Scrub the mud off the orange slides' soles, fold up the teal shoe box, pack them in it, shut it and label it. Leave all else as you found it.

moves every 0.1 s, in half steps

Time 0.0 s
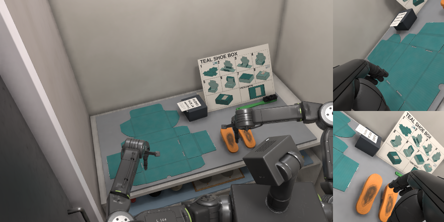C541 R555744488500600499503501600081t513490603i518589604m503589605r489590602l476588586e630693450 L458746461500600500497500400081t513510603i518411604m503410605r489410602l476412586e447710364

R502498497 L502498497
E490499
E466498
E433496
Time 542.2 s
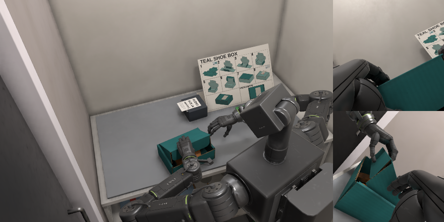C541 R540769510456589490413455480070t513498604i518581606m503581605r489581602l477582589e650726506 L505762488508571570532565431040t512488605i517436605m504434605r489434602l477434591e453740390

R528478512 L505522490510500505500
R531474515 L505518490508500503500
R531472515 L503516492507500502500
R528474515 L503512494506500503500
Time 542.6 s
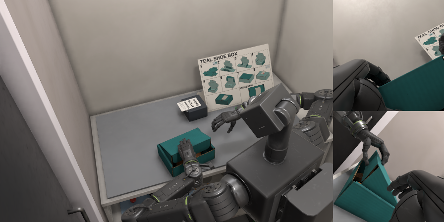C541 R545765513456589490413455480070t513498604i518581606m503581605r489581602l477582589e654724504 L505764487507568573531569434041t512488605i517436605m504434605r489433602l477434591e454743388

R525478512 L502510496
L503506497e500500503
hold
hold
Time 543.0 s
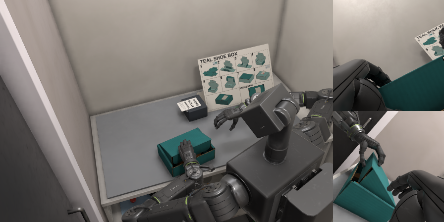C541 R547763514456589489413455480070t513498604i518581606m503581605r489581602l477582589e656722503 L505765487506567574530569435041t512488605i517436605m504434605r489433602l477434591e454744388

Lt501496500r500501500
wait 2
L500498497494500497500
L502498496485500492500
L502496496478500488500
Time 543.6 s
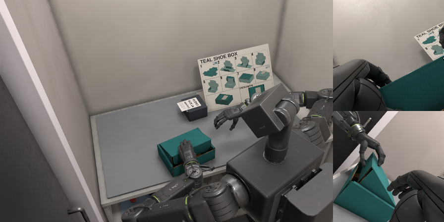C541 R548763514456589489413455480070t513498604i518581606m503581605r489581602l477582589e656722503 L505765487507569572531567433041t513488605i517436605m504434605r489433602l477434591e454743388

L503496494474500486500
L502494493472500488500
L502496493475500488500
L503498494476500489500m500502500r500501500
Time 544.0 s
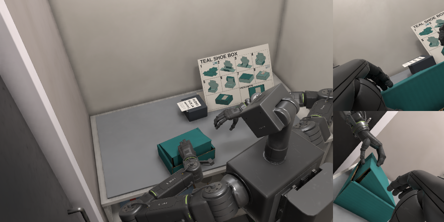C541 R548763514456589489413455480070t513498604i518581606m503581605r489581602l477582589e656722503 L506765486513578561536554424040t513488605i517437605m504433606r489432603l477434591e452739390

L502500496479500489500
L503500494481500491500e492476515
L503500494482500492500
L503502494482500492500r500501500
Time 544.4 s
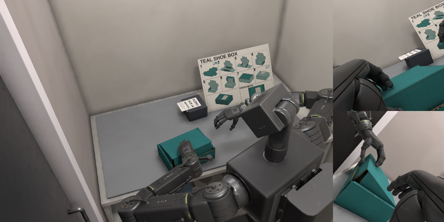C541 R547763514456589489413455480070t513498604i518581606m503581605r489581602l477582589e656722502 L506765485517584552539543418038t513486605i517437605m504433606r489432603l477434591e451735392

L503504492483500491500
L503506492485500492500
L503510492486500494500t499504500i500495500m500499499r500500499l500496500
L502512493487500495500r500501499
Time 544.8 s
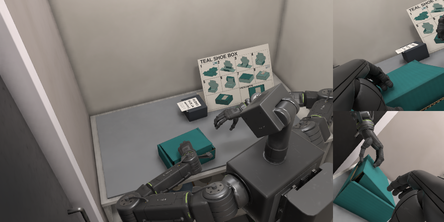C541 R548763514456589489413455480070t513498604i518581606m503581605r489581602l477582589e656722502 L507766484521587544540533415038t513485605i517436605m504433606r489431602l477433592e451733393

L500512494489500494500m499498499
L500512494490500495500t500502500
L500512494493500495500m500500501r500503500
L502512493494500497500m500501501
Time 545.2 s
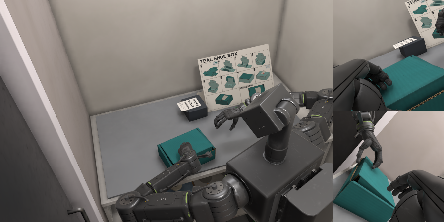C541 R548763514456589489413455480070t513498604i518581606m503581605r489581602l477582589e656722502 L507769483523589539541527413044t512489605i517432605m503432605r490430602l477430591e451732394

L503514494494500497500r500504500
L502512496494500497500
L502510496r500504500
hold
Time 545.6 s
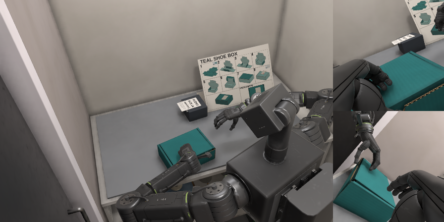C541 R548763514456589489413455480070t513498604i518581606m503581605r489581602l477582589e656722502 L507771483525590536541524412044t513489605i517432605m503433606r490432602l477430591e451733394

hold
hold
L500502497
L501504499
L500506500
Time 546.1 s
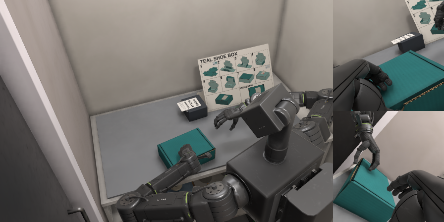C541 R548763514456589489413455480070t513498604i518581606m503581605r489581602l477582589e656722502 L507771482525590536541524412044t513489605i517432605m503433606r490432602l477430591e451733394

L500506500
L500506500
hold
L501504499
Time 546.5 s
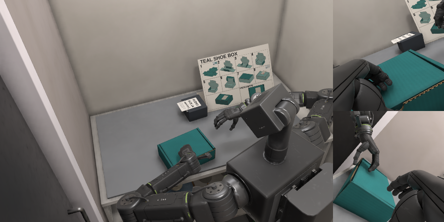C541 R548763514456589489413455480070t513498604i518581606m503581605r489581602l477582589e656722502 L507772483524590536541524412044t513489605i517432605m503433606r490433602l477430591e451734394

Lr500500501
hold
hold
Lr500500501
Lr499499500
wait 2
L500500497
L500496497r500499501
L500492500r500499501
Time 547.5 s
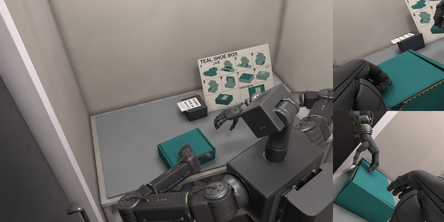C541 R548763514456589489413455480070t513498604i518581606m503581605r489581602l477582589e656722503 L507772483524590536541524412044t512489605i517432605m503433606r489433602l477430591e451734394

L500486500
L500480497e494482505
L500472494
L498468491r500500499
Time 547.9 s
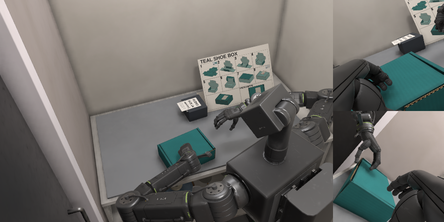C541 R548763514456589489413455480070t513498604i518581606m503581605r489581602l477582589e656722502 L507769483525590536541524412044t512489605i517432605m503433606r489432603l477430591e450732394

L498462491
L498466491
L499470493
L500480494
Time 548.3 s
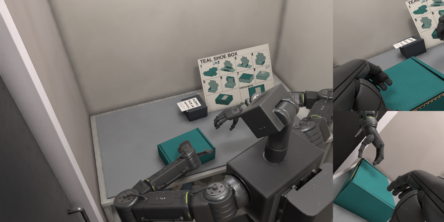C541 R548763514456589489413455480070t513498604i518581606m503581605r489581602l477582589e656722502 L507764482525590536541524412044t512489605i517432605m503433606r489432602l477430591e449729394

hold
hold
hold
hold
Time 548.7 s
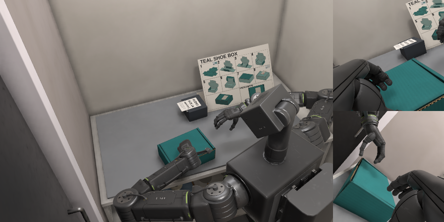C541 R547763514456589489413455480070t513498604i518581606m503581605r489581602l477582589e656722502 L507763481525590536541524412044t512489605i517432605m503433606r489432602l477430591e449728394

B502501496
B507504484
L499500499 B513508467
B519511451
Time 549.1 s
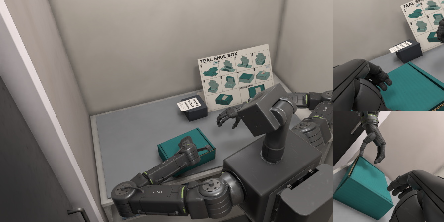C541 R552763518455589493412455486070t513498604i518581606m503581605r489581602l477582589e658723500 L509762488527590534535524410044t512489605i517432605m503433606r489432602l477430591e446728402

B524513440
B527515435
B527515435
B525513440
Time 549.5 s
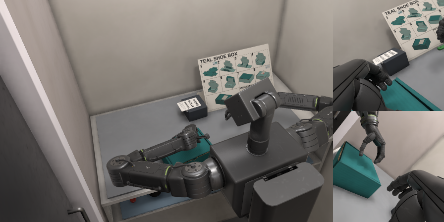C541 R563763527455589501411455503070t513498604i518581606m503581605r489581602l477582589e664723489 L516763506533590528517524404044t512489605i517432605m503433606r489432602l477430591e438728432

B520511449
B514508463
B508505481
hold
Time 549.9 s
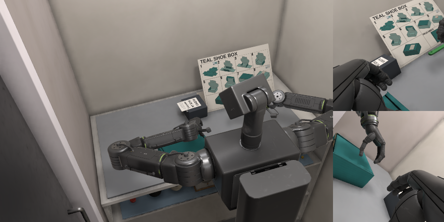C541 R570763530455589505412455512070t513498604i518581606m503581605r489581602l477582589e668722481 L520763513536590525508524403044t512489605i517432605m503433606r489432602l477430591e436728451

hold
hold
hold
hold
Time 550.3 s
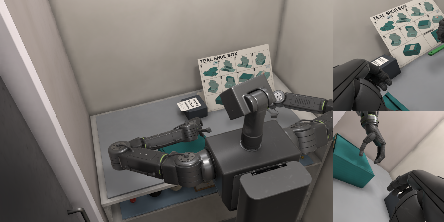C541 R570763530455589505412455511070t513498604i518581606m503581605r489581602l477582589e667722481 L520763513536590525508524403044t512489605i517432605m503433606r489432602l477430591e436728451

L492496507506504501500t500497500i500503500m500504500r500503500l499504500
L481492515512508504500t500495500i500505500m500506500r500505500l499506500
L469488525518514505500t500495500m500506500l500506500
L459486535521516506500t500495500i500505500m500505500r500505500l500505500
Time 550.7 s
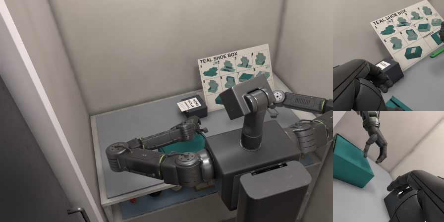C541 R570763530455589505412455511070t513498604i518581606m503581605r489581602l477582589e667722481 L517761516535589529503530405034t513485605i517437605m503439606r489436602l477436592e434727449

L453482543525520508500t500496500i500505500r500505500
L447482547529522508500t500496499i500502500m500502499
L446482549531524509500t501488497i500506499m500504499
L445484551533524510500t500498500i500501500m500501500
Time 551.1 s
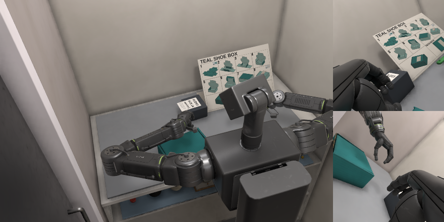C541 R570763530455589505412455511070t513498604i518581606m503581605r489581602l477582589e667722481 L509759525535585539489545411021t513476603i517443605m503443605r489441602l477439592e431725442

L449488552533524510500t500494499i500504500m500502500
L450492553533524510500t499505501i500498500m500498500
L457498554531524509500
L458502555531524509500
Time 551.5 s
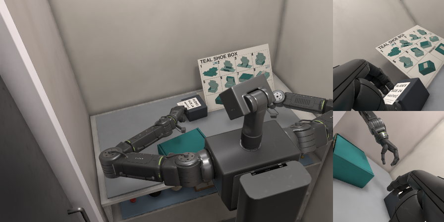C541 R570763530455589505412455511070t513498604i518581606m503581605r489581602l477582589e667722481 L501757535537579549474559424025t512479604i517442605m503441605r489441602l477439592e430724440

L462504557531524509500
L462508557533524510500
L462510557533524510500
L463514555533524510500
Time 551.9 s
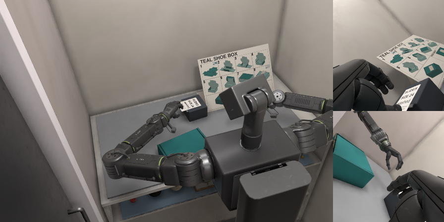C541 R570763530455589505411455511070t513498604i518581606m503581605r489581602l477582589e667722481 L495758545540572557460570440027t512480604i517441605m503441605r489441602l477439592e432729442

L464516553531522509500
L466516553529520508500e535552533
L473518549526518506500
L479520545523516507500
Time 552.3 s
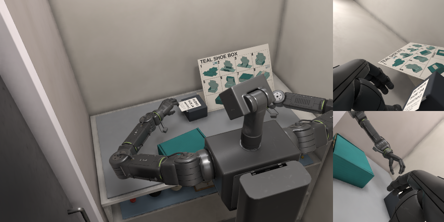C541 R570763530455589505411455511070t513498604i518581606m503581605r489581602l477582589e667722481 L490761554544564563451576458027t512480604i517441605m503441605r489441602l477439592e437737447

L485524542520514506500
L491526540518512505500
L497532537516512504500
L502538535515510505500
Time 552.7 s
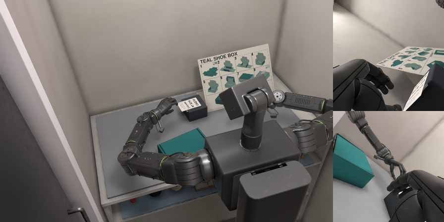C541 R570763530455589505411455511070t513498604i518581606m503581605r489581602l477582589e667722481 L488766561548558566446578470027t512480604i517441605m503441605r489441602l477439592e444742454

L505540534513508505500
L506540532512508504500
L506534528510506503500
L505526521507504504500
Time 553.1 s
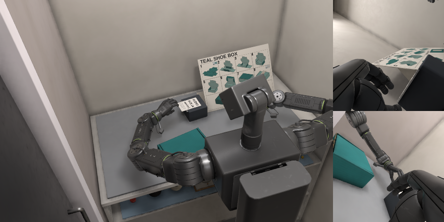C541 R570763530455589505411455511070t513498604i518581606m503581605r489581602l477582589e667722481 L489772567550555567443579478027t512480604i517441605m503441605r489441602l477439592e453746462

L503514511
L503506504
hold
L499500497500500500500
L499498497
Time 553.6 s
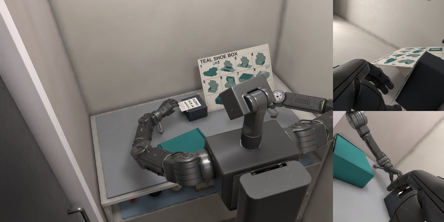C541 R570763530455589505412455511070t513498604i518581606m503581605r489581602l477582589e667722481 L490774568550555567442579479027t512480604i517441605m503441605r489441602l477439592e456746465

hold
L505498498
L513498500
L525498504
L534498508
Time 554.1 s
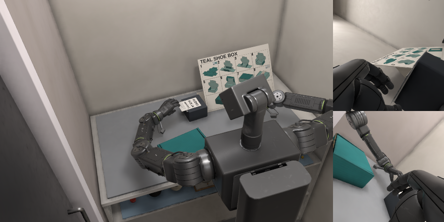C541 R570763530455589505412455511070t513498604i518581606m503581605r489581602l477582589e667722481 L491774568550555567442579479027t512480604i517441605m503441605r489441602l477439592e456746465

L537498510
L533498510
L526498506
hold
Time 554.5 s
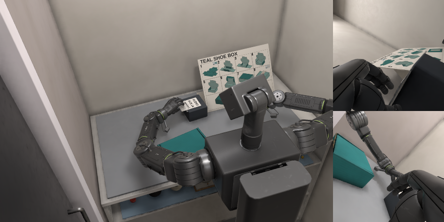C541 R570763530455589505412455511070t513498604i518581606m503581605r489581602l477582589e667722481 L497774570550555567442579479027t512480604i517441605m503441605r489441602l477439592e459747467

hold
L501498498
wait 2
Lt500498500i500501500m500502500r500502500l500503500
Lt500496500i500503500m500504500r500504500l500505500
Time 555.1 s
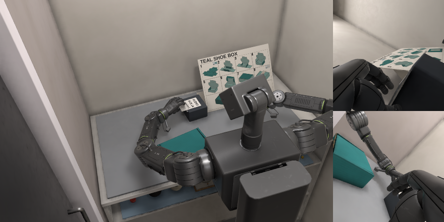C541 R570763530455589505412455511070t513498604i518581606m503581605r489581602l477582589e667722481 L498774571550555567442579479026t512480604i517441605m503442605r489441602l477439592e459747468

Lt500496500m500504500r500504500l500505500
Lt500496500i500503500m500505500r500504500l500505500
Lt500497500i500503500m500505500r500504500l500505500
Lt500497500i500503500m500505500r500504500l500505500
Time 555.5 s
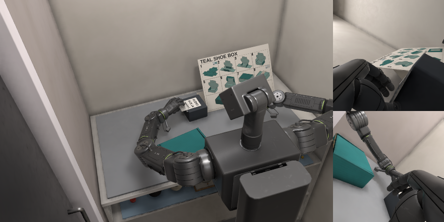C541 R570763530455589505412455511070t513498604i518581606m503581605r489581602l477582589e667722481 L498774571550555567442579479016t512475604i517445605m503447605r489447602l477446592e459747468

Lt500497500i500503500m500505500r500504500l500505500
Lt500496500i500503500m500505500r500504500l500505500
Lt500496500i500503500m500505500r500504500l500505500
Lt500496500i500504500m500505500r500505500l500505500
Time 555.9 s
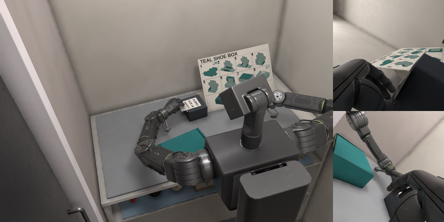C541 R570763530455589505412455511070t513498604i518581606m503581605r489581602l477582589e667722481 L498774571550555567442579479007t512471604i517449605m503454605r489452602l477452592e459747468

Lt500496500m500505500r500505500l500504500
Lt500496500i500504500r500505500
Lt500501500i500504500m500500499
Li500504500
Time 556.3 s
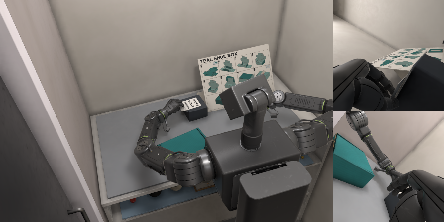C541 R570763530455589505412455511070t513498604i518581606m503581605r489581602l477582589e667722481 L498774571550555567442579479003t512469605i517452605m503456606r489457602l477456592e459747468

Lt501494498i500501499m501504498r500503500l500502500
Lt501486496i500503498m501505499
Lt502482493i500506497m501505498
Lt502484495m500506498
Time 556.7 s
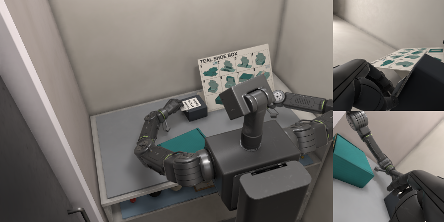C541 R570763530455589505412455511070t513498604i518581606m503581605r489581602l477582589e667722481 L497773571550554568442579479000t513466604i517453605m504455606r489460602l477458592e459747468

hold
L504500497t501488496m500507497
L505496498
L507492499i500507497m501508496
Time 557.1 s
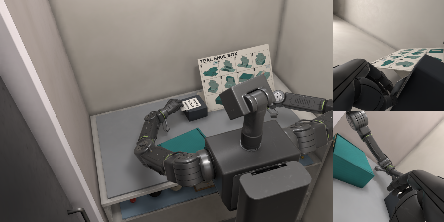C541 R570763530455589505411455511070t513498604i518581606m503581605r489581602l477582589e667723481 L498773571550554568442579479000t512465604i518453605m503455606r489460602l477458592e459747467

L509488500t502489495r501502499
L511484501
L513478502t502488495i499505499m501506498
L513476502
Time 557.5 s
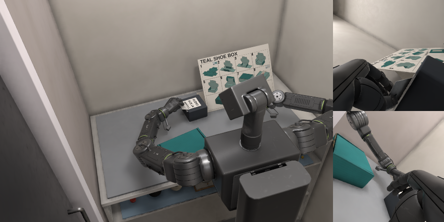C541 R570763530455589505411455511070t513498604i518581606m503581605r489581602l477582589e667722481 L499771571550555568442579479000t512466604i518456604m503458605r490460602l477458592e458746467

L513476502i499501500m501504498
L511478501t502489496
L511482501t502487495
L509486500r501504498
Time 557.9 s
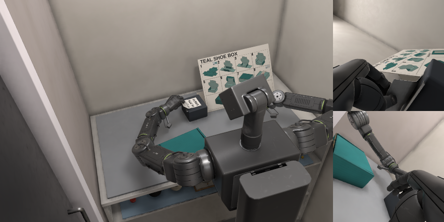C541 R570763530455589505411455511070t513498604i518581606m503581605r489581602l477582589e667722481 L500768572550555567442579479000t512465603i517457604m504457606r489459603l477458592e457744467

Lt503488496
Lt501493497i500504498r500501500
Lt500496498i500504498r500499500
hold
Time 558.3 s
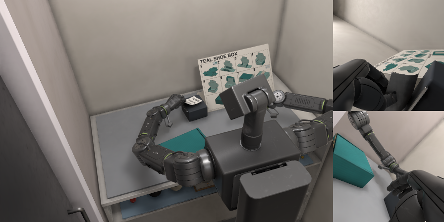C541 R570763530455589505412455511070t513498604i518581606m503581605r489581602l477582589e668722481 L501767572550555567442579479000t513463603i517454604m504458605r490462601l477458592e457744468

Lt500495498m500503499
hold
L501488498
L504476497
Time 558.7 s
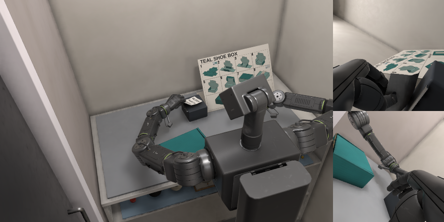C541 R570763530455589505412455511070t513498604i518581606m503581605r489581602l477582589e667722481 L501766572550555567442579479000t513464603i517454604m504458606r490461601l477458592e457744468

L504460500
L504448500
L503442499
L502442496
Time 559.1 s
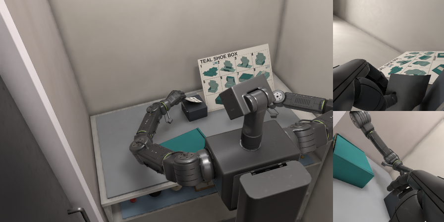C541 R570763530455589505412455511070t513498604i518581606m503581605r489581602l477582589e667722481 L502759572550555567442579479000t513464603i517454604m504458606r490461601l477458592e455741468

L500440496
L497436492
L497434487
L497434483
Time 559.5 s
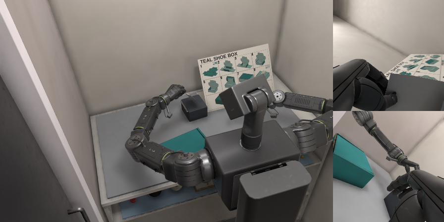C541 R570763530455589505412455511070t513498604i518581606m503581605r489581602l477582589e667722481 L502749572550555567442579479000t513464603i517454604m504458606r490461601l477458592e451736467

L497442483
L498452486
L498470490
L501484494
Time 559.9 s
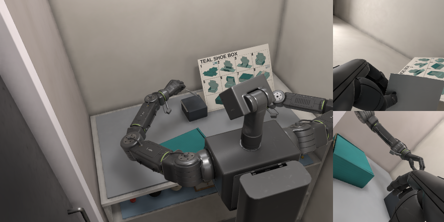C541 R570763530455589505412455511070t513498604i518581606m503581605r489581602l477582589e667722481 L501741570550555567442579479000t513464603i517454604m504458606r490461601l477458592e447731465

hold
hold
hold
Lt499495498m500504498r499499500 B498499503
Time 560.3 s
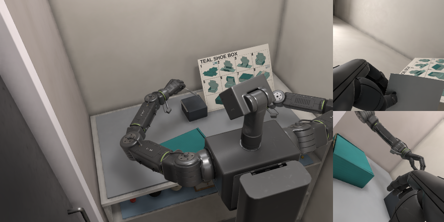C541 R570763530455589505412455511070t513498604i518581606m503581605r489581602l477582589e667722481 L501740569550555567442579479000t513464603i517454604m504458606r490461601l477458592e447731465

B493495513
B485489528
B477484542
B471480554
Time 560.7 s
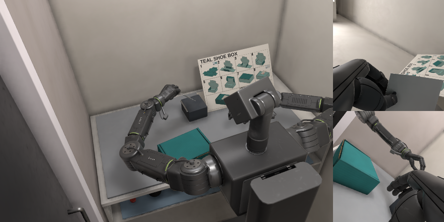C541 R565763525455589501411455503070t513498604i518581606m503581605r489581602l477582589e668722485 L493740558543555572444579473000t513464603i517454604m504458605r489460601l477458592e449731451

B467476563
B464473569
B463472572
B463472571
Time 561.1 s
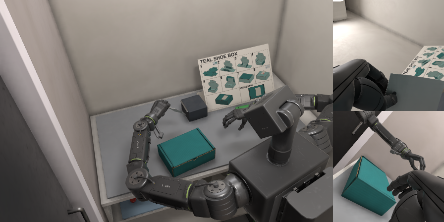C541 R557763512456589491412455484070t513498604i518581606m503581605r489581602l477582589e665722495 L480740529527555579451579462000t513464603i517454604m504458605r489460601l477458592e458731418

L501498499 B465474567
B469477560
B474481550
B480486537
